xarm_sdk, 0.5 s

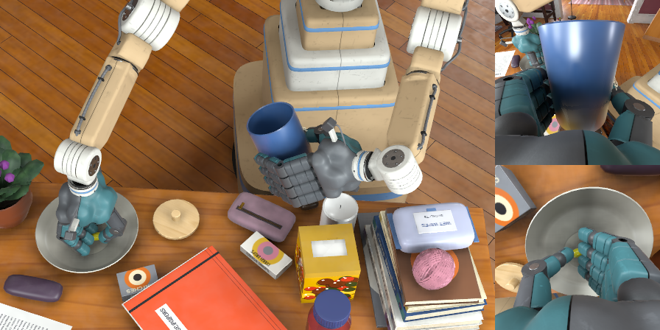R 526 -605 34, 1 0 -100, -28 -96 0, 7, tips 0 -21 179, 43 12 183, 14 12 184, -14 12 184, -43 12 183. L 499 -186 244, -49 -75 -44, -83 55 -1, 93, tips 0 67 180, 43 -51 184, 14 -51 184, -14 -51 184, -43 -51 184. Camera 1520 -363 1581, -60 6 -80, 7 100 2
right.set_servo_cartesian([526.3, -605.1, 34.3, -179.9, -0.5, -16.2])
right.set_gripper_position(40)
right.move_thumb(0.0, -21.1, 179.3)
right.move_index(42.7, 12.1, 183.5)
right.move_middle(14.2, 12.1, 183.5)
right.move_ring(-14.2, 12.1, 183.5)
right.move_little(-42.7, 12.1, 183.5)
left.set_servo_cartesian([498.6, -186.2, 244.0, -179.2, -64.1, -124.2])
left.set_gripper_position(503)
left.move_thumb(0.0, 67.3, 180.3)
left.move_index(42.7, -51.0, 183.7)
left.move_middle(14.2, -51.0, 183.7)
left.move_ring(-14.2, -51.0, 183.7)
left.move_little(-42.7, -51.0, 183.7)

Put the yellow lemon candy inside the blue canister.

right.set_servo_cartesian([521.1, -588.0, 102.8, -178.5, -1.1, -16.8])
right.set_gripper_position(0)
right.move_thumb(0.0, -5.3, 173.1)
right.move_index(42.7, 4.3, 180.6)
right.move_middle(14.2, 4.2, 180.5)
right.move_ring(-14.2, 4.2, 180.5)
right.move_little(-42.7, 4.3, 180.5)
left.set_servo_cartesian([498.6, -186.0, 245.1, -179.3, -64.1, -124.1])
left.set_gripper_position(423)
left.move_thumb(0.0, 49.3, 181.3)
left.move_index(42.7, -40.9, 182.7)
left.move_middle(14.2, -40.9, 182.7)
left.move_ring(-14.2, -40.9, 182.7)
left.move_little(-42.7, -40.9, 182.7)
